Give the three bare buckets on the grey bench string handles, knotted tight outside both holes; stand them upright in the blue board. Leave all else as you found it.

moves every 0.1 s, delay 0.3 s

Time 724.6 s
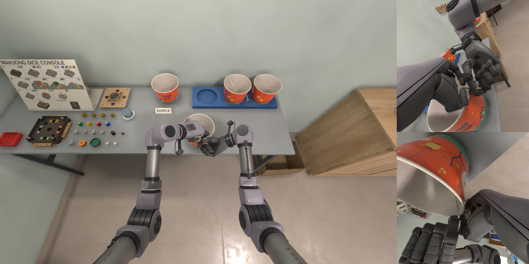C562 R499662322402479496480596480000t514542609i521549609m505545564r488542557l472539552e548642245 L502662330517598513413521456000t516463609i522444610m505457574r489460566l473462559e456643242 E500562

Lt500496500i500505499
Lt500495499i500505498
Lt500494499
Lt500494499
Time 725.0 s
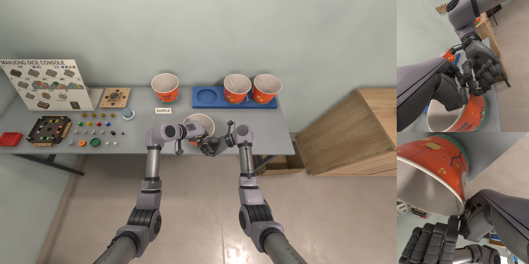C562 R499662322402479496480596480000t514542609i521549609m505545564r488542557l472539552e548642245 L502662330517598513413521456000t516461609i521449610m505457574r489460566l473462559e456643242 E500562

Lt500497498i500503498
Lt501495496i500506496m500500498r500500498l500500498
Lt501492495i499508495m500500497r500500497
Li499508495m500500497l500500497
Lt502492496m500500497r500500497
Lm500500497r500500497l500500498
Lm500500497l500500498
Lm500500497r500500497l500500498
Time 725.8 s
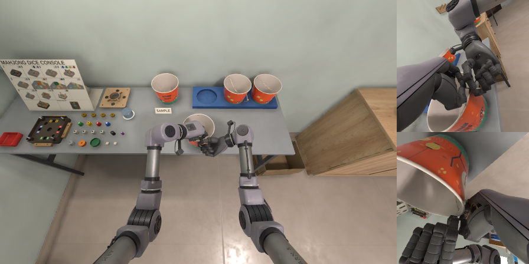C562 R499662322402479496480596480000t514542609i521549609m505545564r488542557l472539552e548642245 L502662330517598513413521456000t514458609i521451609m505457572r489460563l473462557e456643242 E500562

Lm500500497l500500498
Lm500500497r500499497l500499498
Rt502503498i500497497m500499501r500500501 Lm500500497l500499498
Rt501495500i500506499m500499504r500499504l500499503 Lm500500497r500499498l500499498
Rt501487500i501515500m500500506r500498507l501498505 Lm500499498r500499499
Rt501484502i502516501m500500506r500498507l501498506 Lr500499499l500499499
Rt500487501i501514501m500500506r500499505l500499505 Lm500499499r500498499l500499499
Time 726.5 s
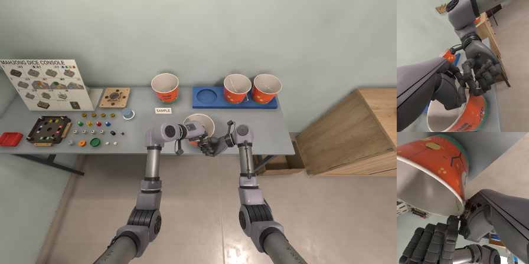C562 R499662322402479496480596480000t514542609i521549609m505545564r488542557l472539552e548642245 L502662330517598513413521456000t514457608i521451609m505456565r488459558l473462553e456643242 E500562

Rt500493500m500499505
Rt500498499i500503500 Ll500499499
Rm500500501
hold
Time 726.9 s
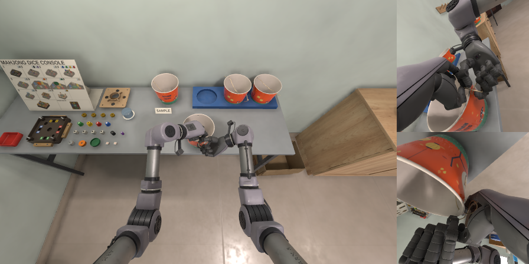C562 R499662322402479496480596480014t515526609i523566610m505544572r489540565l473537559e548642245 L502662330517598513413521456000t514457608i521451609m505455563r488457556l472460551e456643242 E500562

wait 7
R501500500
R504500499 L499499499501501500500
R508500499 L498496498504504501500
R512501499501500500500 L497494497506507501500
R514501498504499501500 L497492496509509502500
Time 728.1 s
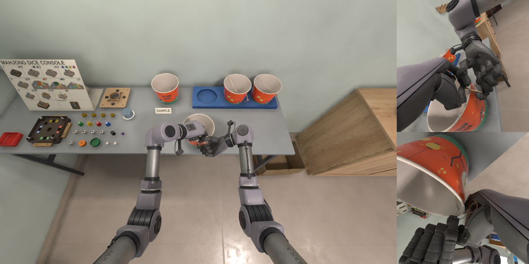C562 R499662322402479496480596480016t515525608i523568610m505544574r489540566l473537560e548642245 L502662330517598513413521456000t514457608i521451609m505455563r488457556l472460550e456643242 E500562

R514501497509498502500 L498489494513512503500
R514500497514497503500 L498487492517515503500
R514500497517496504500 L498487490519516504500
R512499497518495504500 L497487490519516505500
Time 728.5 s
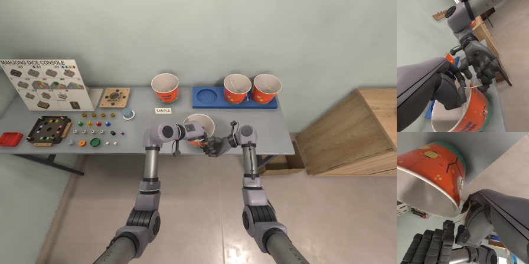C562 R504662322402479495480596482016t515525608i523568610m505544574r489540566l473537560e552642245 L501660329517597520409523466000t514457608i521451609m505455563r488457556l472460550e455643241 E500562

R512499496519495504500 L498486491519517505500
R509499497516497503500 L498490493515514504500
R506499498511498502500 L498493495510509502500
R503500499506499501500 L499496497506505501500
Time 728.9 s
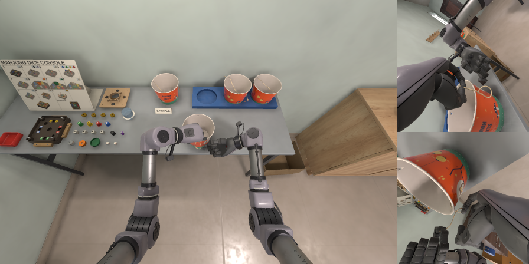C562 R510661319405476482475597507016t515525608i523568610m505544574r489540566l473537560e559643242 L500653325518588544402522498000t514457608i521451609m505455563r488457556l472460550e455646236 E500562

R502500500
hold
L500500500500500500500
hold
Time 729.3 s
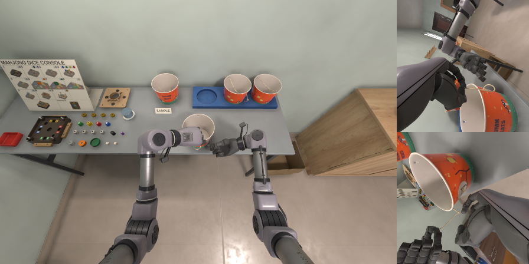C562 R512661318406477476472594520016t515525608i523568610m505544574r489540566l473537560e560644241 L500650324522582553402518512000t514457608i521451609m505455563r488457556l472460550e454646235 E500562

hold
hold
hold
R500498499504498501500t500501500i500499500 L500499498503502501500
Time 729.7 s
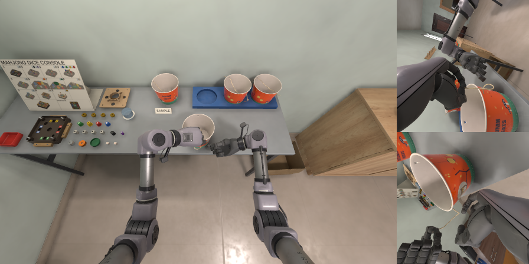C562 R513661318406477476472594520016t515525608i523568610m505544574r489540566l473537560e560644241 L500650324522582553402518513000t514457608i521451609m505455563r488457556l472460550e454646234 E500562

R501496498510497501500t500505500i499495500 L501497494508505501500
R503492497518495501500 L502495488515511502500
R504489495525493501500i499495500 L503493484521515504500
R504486494530491501500i499496500 L503492481524517505500
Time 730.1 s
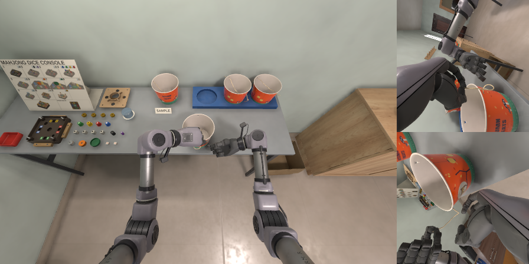C562 R513661318406477475471593521015t515525608i523568610m505544574r489540566l473537560e560644241 L500650324522581554402517514000t514457608i521451609m505455563r488457556l472460550e454646234 E500562

R503485493532491501500t500501500 L504492481526518504500
R501484492534492501500t500502500i500499500 L504492480526518504500
R499484491534493500500t500499499i500498499 L505492479526516504500
R497483490533493499500t501502498i500496498m500500498r500500498l500501498 L506493479525515503500
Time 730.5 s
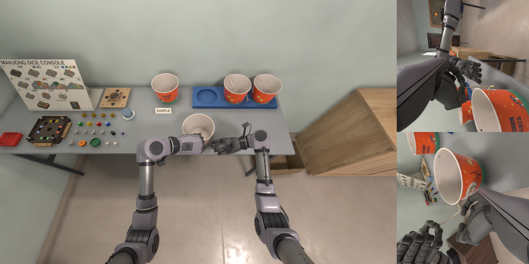C562 R515656316410489457466578552007t515530609i522561610m505544574r489540566l473537560e562645239 L501646317532562572408503539000t514457608i521451609m505455563r488457556l472460550e455649224 E500562

R496482489533494499500t500499500i500501500m500500501r500500501l500501500 L506494480524514503500
R495482489531495499500t500501501i500502501m500500501r500500501 L505494483522512502500
R494485489527496499500t500501501m500500501l500500501 L504494486518509502500
R494487491523497499500 L503494489512506501500
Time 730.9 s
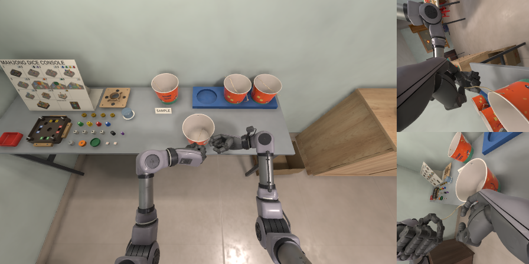C562 R514651312415510449460550577005t515531608i522559609m505544574r489540565l473537559e562646236 L504642310546538580418483555000t514457608i521451609m505455563r488457556l472460550e456650216 E500562

R494489492519497499500 L503494492508504501500
R496492494513498499500 L502496495504502500500
R497495496508499500500 L501497497502501500500
hold
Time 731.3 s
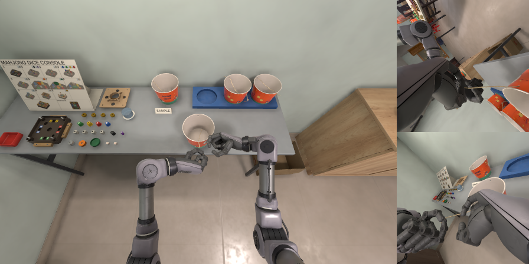C562 R512644307419535453455513588005t516532608i522561610m505544574r489540566l473538560e559649229 L506638303557517581427465559000t514457608i521451609m505455563r488457556l472460550e458651208 E500562

hold
hold
hold
R498500501500497500500
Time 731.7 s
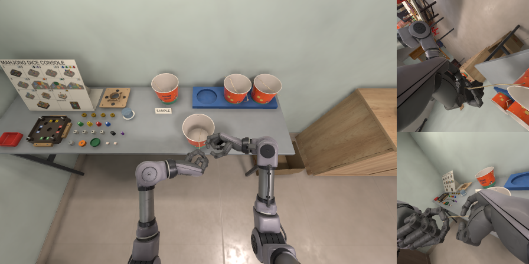C562 R511643306419540456454504589005t516532608i522561610m505544574r489540566l473538560e558649228 L506637302558515580428462559000t514457608i521451609m505455563r488457556l472460550e459651208 E500562

R495499502501493500500
R490496504503486501500
R487496505503481501500
R486497503503482501500
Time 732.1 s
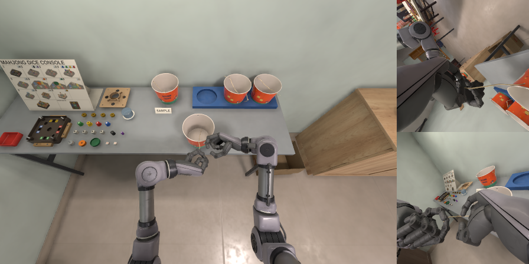C562 R510643306422540452449503586005t516532608i522561610m505544574r489540566l473538560e557648230 L506637302558515580428463559000t514457608i521451609m505455563r488457556l472460550e459651208 E500562

R486499500502486501500
R488503495501492501500
R491504493
R494504494
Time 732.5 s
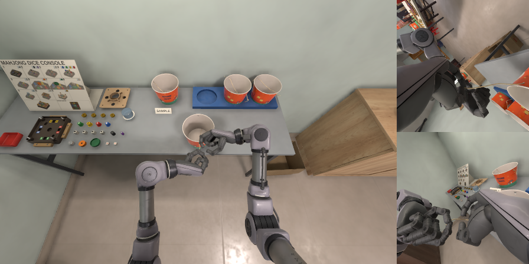C562 R505642306435541436430499571005t516532608i522561610m505544574r489540566l473538560e552644241 L506637302558515580428462559000t514457608i521451609m505455563r488457556l472460550e459651208 E500562

R496503496
hold
hold
hold
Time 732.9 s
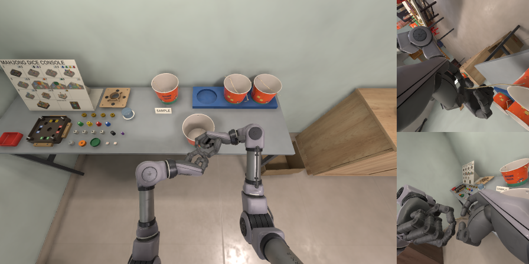C562 R502643304436541435428498569005t516532608i522561610m505544574r489540566l473538560e549644240 L506637302558515580428463559000t514457608i521451609m505455563r488457556l472460550e459651208 E500562

R500500499
R499501499
R499501499
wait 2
Rt500502500i500498500
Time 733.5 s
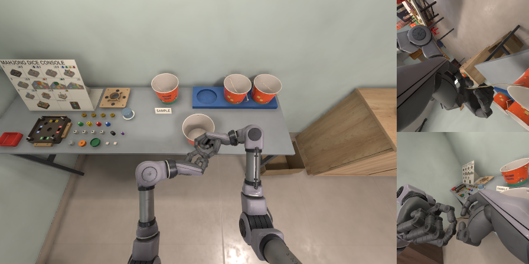C562 R502644303436541435428498569005t516532608i522561610m505544574r489540566l473538560e548644239 L506637302558515580428463559000t514457608i521451609m505455563r488457556l472460550e459651208 E500562

Rt500505500i500495500
hold
Rt500504500i500495500
Rt500503500i500495500
Ri500495500
Rt500503500i500495499
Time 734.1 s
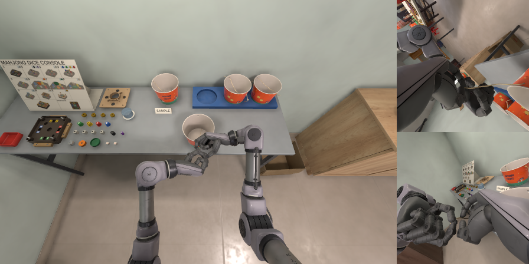C562 R501644303436541435428498569000t516537608i522556610m505544574r489540566l473538560e548644239 L506637302558515580428463559000t514457608i521451609m505455563r488457556l472460550e459651208 E500562

Rt500504500i500495499
Rt500504500i500495499
Rt500505500
Rt500505499i500496498
Rt501506499
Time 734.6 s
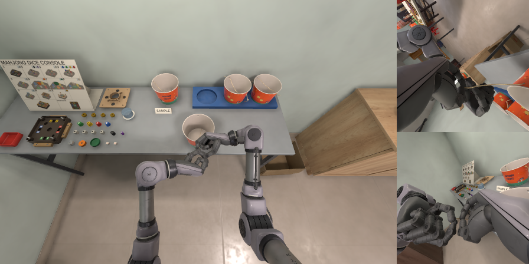C562 R501644303436541435428498569000t515541610i521550611m505544574r489540566l473538560e548644239 L506637302558515580428463559000t514457608i521451609m505455563r488457556l472460550e459651208 E500562

Rt501503498i500498498
Rt501505496i499495496m500500498r500500498l500500499
Rt501506496i499494495m500500497r500500497l500500497
Rm500500497r500500497
Rm500500497r500500497
Rm500500497r500500497l500500498
Rm500500497r500500497l500500498
Ri500496498m500500497r500500497l500500498
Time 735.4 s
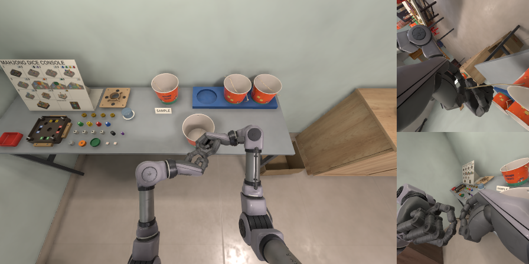C562 R501644303436541435428498569000t514542609i521550609m505544571r489540563l473538557e548644239 L506637302558515580428463559000t514457608i521451609m505455563r488457556l472460550e459651208 E500562

Rt501503499i500498499m500500497r500501498l500501498
Rm500500499r500501500l500501499
Rt502504498i500495497m500500501
Rt502506497i500494496m500501500r500501500
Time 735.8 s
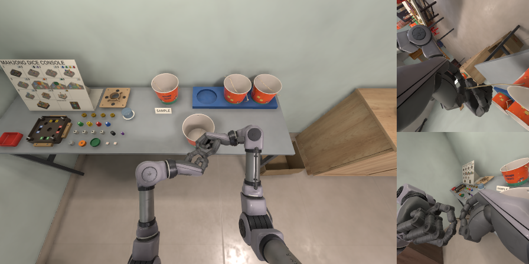C562 R501644303436541435428498569000t514542609i521550610m505544567r488541559l473538554e548644239 L506637302558515580428463559000t514457608i521451609m505455563r488457556l472460550e459651208 E500562

Rm500501499r500501499l500500499
Rm500500498r500501498l500501499
Rm500500498
Rl500501499
Rt502505498
Rt501501498i500499498m500500502r500499502l500499501
Rt501494500i501507500m500500506r500499505l501498505
Rt501490500i501511500m500500506r500498507l501498506
Rm500500506l500499505
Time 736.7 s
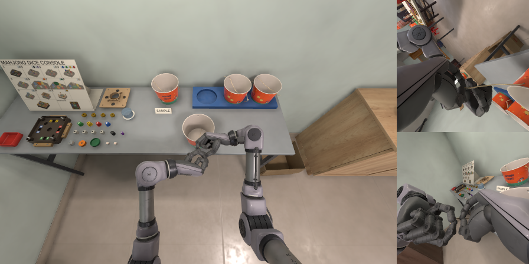C562 R501644303436541435428498569000t514542609i521550609m505544565r488542558l472540552e548644239 L506637302558515580428463559000t514457608i521451609m505455563r488457556l472460550e459651208 E500562

Rm500499504r500499504l500500503
Rm500499503
Rr500500501
hold
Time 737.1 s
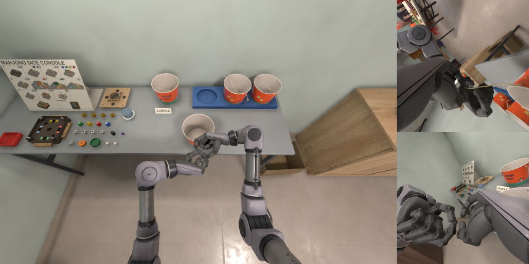C562 R501644303436541435428498569005t515532608i522561609m505544573r489540565l473538559e548644239 L506637302558515580428463559000t514457608i521451609m505455563r488457556l472460550e459651208 E500562

Rt500501500
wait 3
R498500499
R496501497
R495502496
R496502497
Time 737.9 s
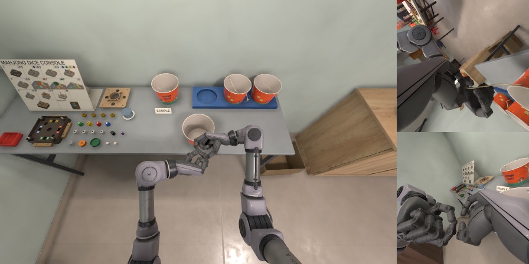C562 R501644303436541435428498569005t515532608i522561609m505543574r489540566l473538560e548644239 L507637302558515580428463559000t514457608i521451609m505455563r488457556l472460550e459651208 E500562

hold
hold
hold
Rt500503500i500496500
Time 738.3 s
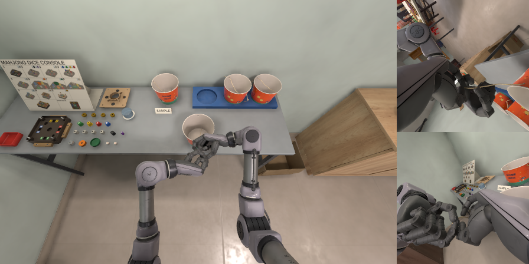C562 R500644302436541435428498569005t515532608i522561609m505543574r489540566l473538560e546645238 L506637302558515580428463559000t514457608i521451609m505455563r488457556l472460550e459651208 E500562

Rt500505500i500495500
hold
Rt500503500i500495500
Rt500503500i500495500
Rt500503500i500495500
Rt500504500i500495500
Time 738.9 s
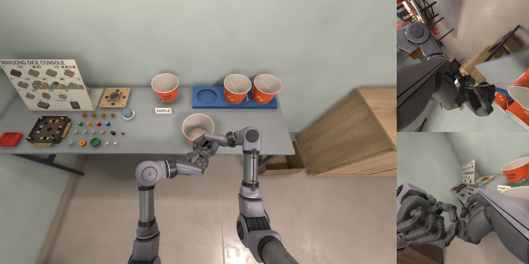C562 R500644302436541435428498569000t515537609i522556609m505543574r489540566l473538560e546645238 L506637302558515580428463559000t514457608i521451609m505455563r488457556l472460550e459651208 E500562

Rt500504500i500495499
Rt500505499i500495498
Rt500506499
hold
Rt500502498i500498498
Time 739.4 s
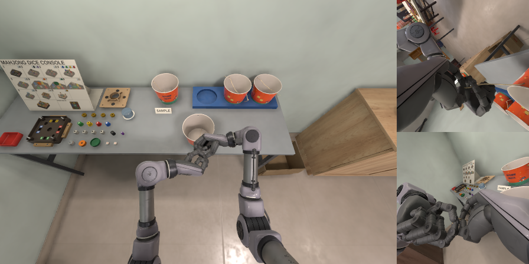C562 R500644302436541435428498569000t515541609i521550610m505543574r489540566l473538560e546645238 L506637302558515580428463559000t514457608i521451609m505455563r488457556l472460550e459651208 E500562

Rt501504497i500495497m500500498r500500498l500500498
Rt501505497m500500497r500500497
Rm500500497l500500497
Rm500500497r500500497
Rm500500497r500500497l500500498
Rm500500497l500500498
Rm500500497r500500497l500500498
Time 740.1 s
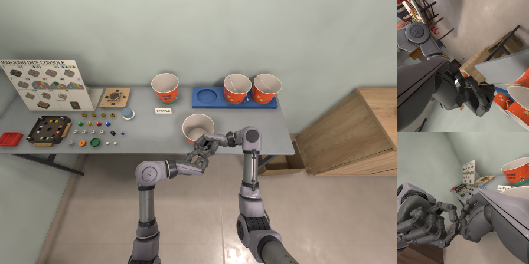C562 R500644302436541435428498569000t515542609i521549609m505543571r489540564l473538557e546645238 L506637302558515580428463559000t514457608i521451609m505455563r488457556l472460550e459651208 E500562

Rm500500497l500500498
Rm500500497r500501498l500501498
Rm500501498r500501498 Lt503495497i500505496m500500501r500501501l500500501
Rm500501498 Lt502501498i500498498m500501505r500502504l500501504
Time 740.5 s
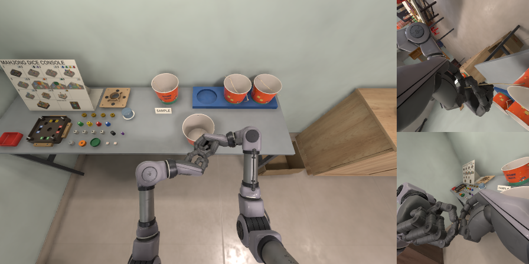C562 R500644302436541435428498569000t515542609i521549609m505543567r489540560l473538555e546645238 L506637302558515580428463559000t514457608i521451609m505455563r488457556l472460550e459651208 E500562

Rr500501499l500501499 Lt502508501i501491500m500500506r500503507l500501506
Rr500501499 Lt502510502i501489501m500502508r500501505l501503507
Lt501510501i501490501m500501507r500501506l501502506
Lt500505500i500495501m500500505r500500504
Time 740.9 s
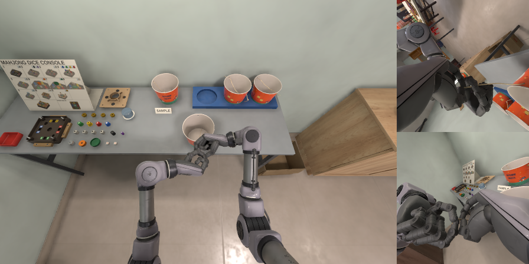C562 R500644302436541435428498569000t515542609i521549609m505544564r488541558l473539553e546645238 L506637302558515580428463559000t514459607i521448608m505456567r488459559l472461554e459651208 E500562

Lt500501499i500499500l500500501
hold
Lr500500501
hold
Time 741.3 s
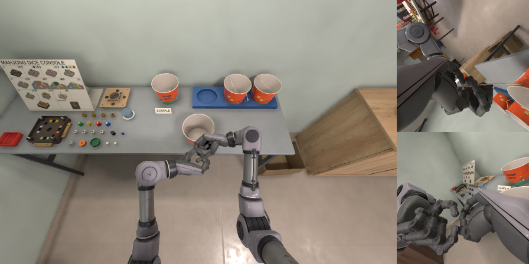C562 R500644302436541435428498569000t515542609i521549609m505544564r488542557l472540552e546645238 L506637302558515580428463559005t516468608i522440610m505456574r489460566l473463559e459651208 E500562

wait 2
L499500498
L497499496
R500500500500501499500 L492500493504501501500
R501500500500503499500 L487501492509503503500
R503499501500506499500 L482505495517507507500
R506499502499509498500 L479510502527512510500
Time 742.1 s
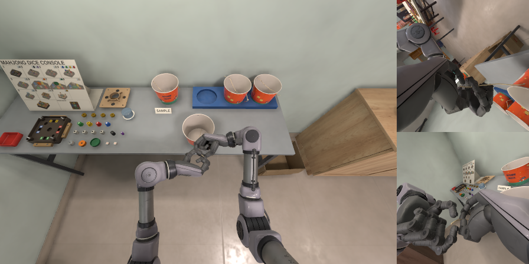C562 R500644302436541435428499570000t515542609i521549609m505544564r488542557l472540552e546645238 L506637301558515580428462559004t516467608i522440610m505456574r489460566l473463559e457651206 E500562

R507500502499510497500 L479512507533514513500
R506500502500510498500 L481513509537515516500
R506499502500506498500 L486512510538515518500
R505499502501501499500 L492512509537514519500
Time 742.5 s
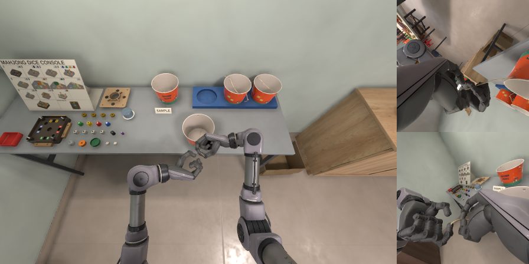C562 R501644303431542441436501577000t515542609i521549610m505544564r488542557l472540552e547646234 L498639300567498574442438552004t516467608i522440610m505456574r489460566l473463559e444652205 E500562

R505499503501498499500 L496511509537513520500
R504500502501496499500 L498511508537512521500
R504499502501495499500 L499510508537512522500
R504500502501495499500 L500509509537513522500
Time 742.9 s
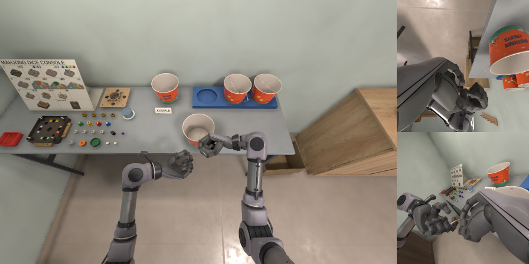C562 R503644304428544447441502581000t515542609i521549610m505544564r488542557l472540552e548647233 L494643302582484555467408523004t516467608i522440610m505456574r489460566l473463559e438651206 E500562

R504499502502496499500 L501507511535515523500
R503499501502496500500 L503506513533516524500
R503500502501496500500 L505504516531518526500
R503500502501496499500 L508503518529520527500
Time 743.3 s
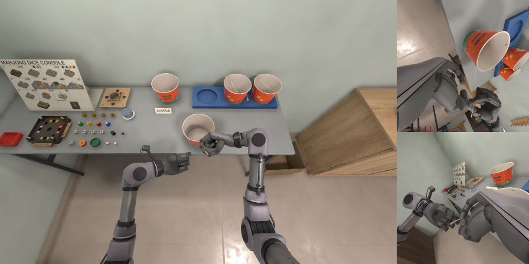C562 R505644305433546442436501576000t515542609i521549610m505544564r488542557l472540552e551646237 L494648305596491527501405467004t516467608i522440610m505456574r489460566l473463559e437651208 E500562

R503499502501497499500 L510502520528520528500
R503499501501497500500 L510502519528520528500
R503500501501497500500 L510502517527520527500
R503500501501497499500 L510502516525518526500
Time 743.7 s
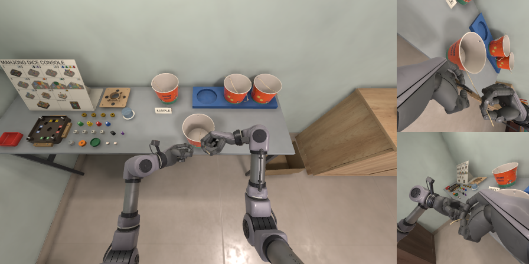C562 R507644305436548440432500573000t515542609i521549610m505544564r488542557l472540552e552645239 L496651310598518505516429432004t516467608i522440610m505456574r489460566l473463559e440651215 E500562

R502500501500497499500 L508501513522515522500
R502500501500498500500 L505500508515510514500
L503501504508506508500
hold
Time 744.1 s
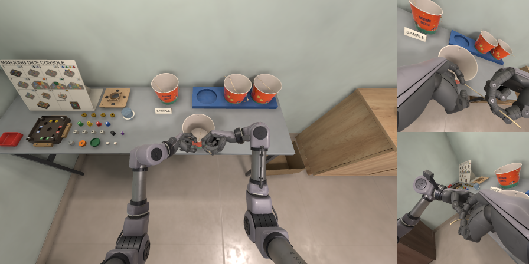C562 R508644306439549438429500570000t515542609i521549610m505544564r488542557l472540552e553644241 L499653318583556493513468406004t516467608i522440610m505456574r489460566l473463559e449650224 E500562

hold
hold
R500499499 L504503500
R500498498 L508506500
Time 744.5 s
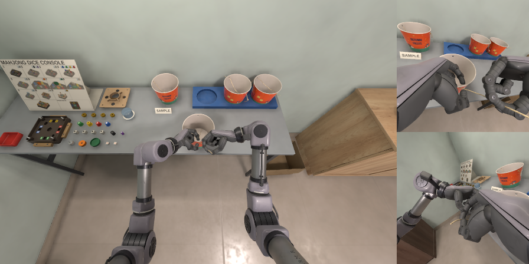C562 R508644306440549437427500569000t515542609i521549610m505544564r488542557l472540552e553643242 L500654320573568494507483402004t516467608i522440610m505456574r489460566l473463559e452649226 E500562

L512509499500501499500
R501499499 L513511499
L510509499
L507506499
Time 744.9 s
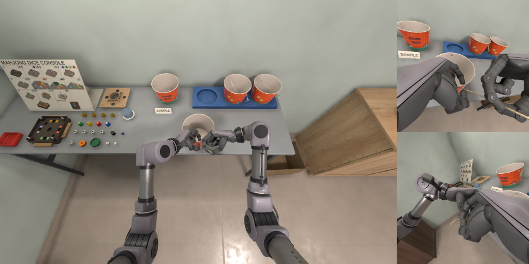C562 R509643305440549437427500569000t515542609i521549610m505544564r488542557l472540552e553644242 L503656320573568493506483402004t516467608i522440610m505456574r489460566l473463559e455649225 E500562

hold
hold
hold
hold
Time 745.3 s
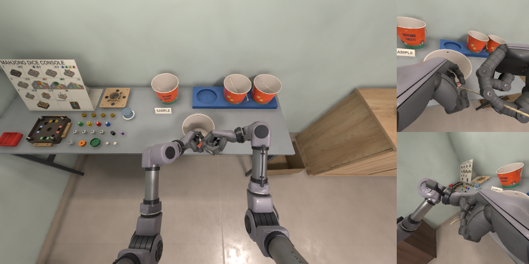C562 R509643305440549437427500569000t515542609i521549610m505544564r488542557l472540552e553644242 L507659320573568493506483402004t516467608i522440610m505456574r489460566l473463559e458649223 E500562

Lt500499500i500502500
Lt500496500i500505500
hold
Lt500496500i500505500
Lt500497500i500505500
Lt500497500i500505500
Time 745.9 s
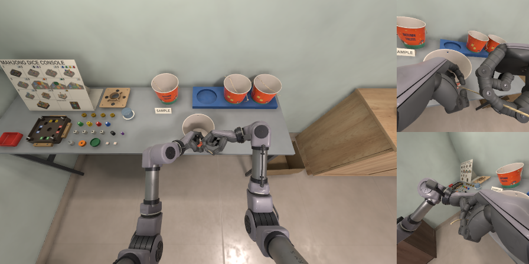C562 R509643305440549437427500569000t515542609i521549610m505544564r488542557l472540552e553644242 L507659320573567493506483402000t516465608i522444610m505456574r489460566l473463559e458649223 E500562

Lt500497500i500505499
Lt500496500i500505499
Lt500496500i500505499
Lt500495500
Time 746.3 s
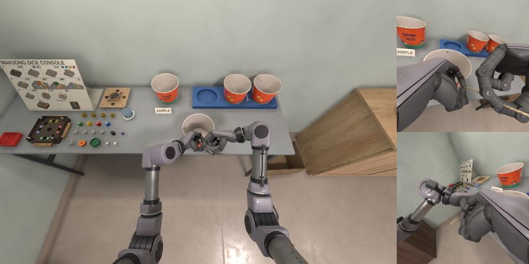C562 R509643305440549437427500569000t515542609i521549610m505544564r488542557l472540552e553644242 L507659320573567493506483402000t516462609i521448610m505456574r489460566l473463559e458649223 E500562

Lt500495499
Lt500494499i500503498
Lt500497498
Lt501495497i500505496m500500498r500500497l500500498
Lm500500497
Lm500500497r500500497l500500497
Lm500500497r500500497
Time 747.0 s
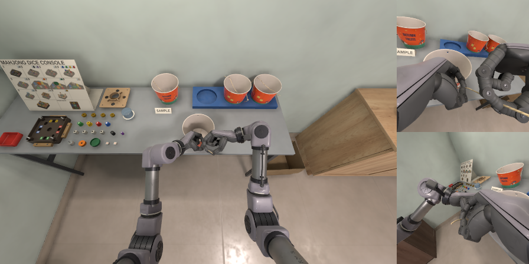C562 R509643305440549437427500569000t515542609i521549610m505544564r488542557l472540552e553644242 L507659320573567493506483402000t515459609i521451610m505456574r489460566l473462559e458649223 E500562

Lm500500497r500500497l500500498
Lm500500497l500499498
Lm500500497r500499498
Ll500499498
hold
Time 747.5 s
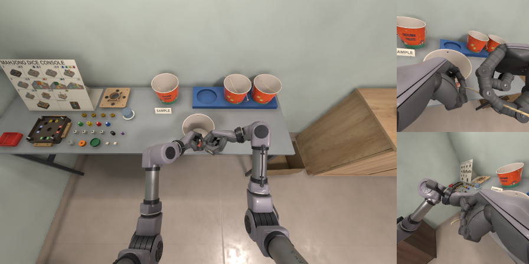C562 R509643305440549437427500569000t515542609i521549610m505544564r488542557l472540552e553644242 L507659320573567493506483402000t515459609i521451610m505456569r489460561l473462556e458649223 E500562

R499501502498501500500 L498501500497496498500
R498502504495503500500 L496501500494490496500r500500499
R495503506490507501500 L492501499488481492500
R494504508485511502500 L490502499483474488500
R494506510482512502500 L488503498480470486500
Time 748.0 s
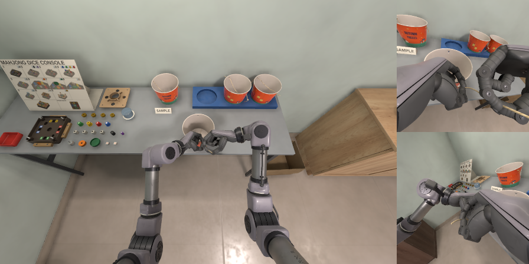C562 R508643306439548437428501570000t515542609i521549610m505544564r488542557l472540552e553644242 L506659320575566494510480402000t515459609i521451610m505456567r488459560l473461553e458649223 E500562

R495505511481512502500 L489502498479469484500
R498504512479510503500 L492502499477469482500
R502504511479508504500 L496502499477472480500
R505504511478507504500 L498502500476473478500
